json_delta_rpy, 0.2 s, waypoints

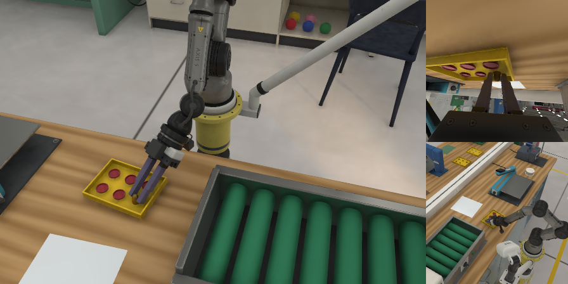R 389 -66 13, 66 -35 -66, 47 88 0, 19. Camera 857 253 698, -69 -20 -69, -28 96 -1

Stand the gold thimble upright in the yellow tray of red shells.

{"arm": {"position": {"x": 0.0, "y": 0.0, "z": 0.1}, "grip": 0.40}}
